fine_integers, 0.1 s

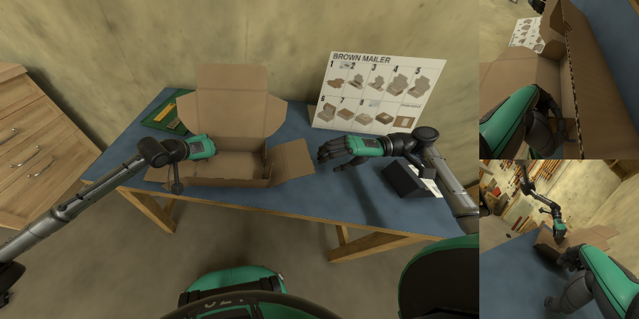R 405 -356 871, 13 50 -86, 20 83 51, 63, tips 15 8 124, 21 86 125, 4 86 125, -13 86 121, -28 88 109. L 531 37 831, 54 -2 -84, -17 98 -14, 0, tips 19 -33 109, 20 -47 108, 6 -47 61, -10 -43 56, -22 -42 50. Base. Head -9 43. Camera 138 -13 1277, 62 -11 -77, -15 -99 2
40470,-35626,87082,3486,29390,8115,6300,1492,772,12431,2114,8553,12507,403,8591,12526,-1269,8632,12130,-2752,8832,10917,53087,3707,83140,-2752,25548,-1114,0,1890,-3342,10867,1989,-4711,10760,638,-4652,6104,-1012,-4340,5559,-2214,-4195,5049,0,0,0,-1497,7501

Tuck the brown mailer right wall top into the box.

40675,-35568,87017,3508,29445,8045,6289,1484,703,12430,2149,8560,12521,404,8579,12524,-1269,8617,12129,-2790,8854,10914,53052,3611,81603,-2683,25676,-1253,0,2076,-6149,8969,2376,-2925,9050,679,-4481,6313,-1042,-4277,5586,-2158,-4153,5077,-11,1,-1,-1489,7495
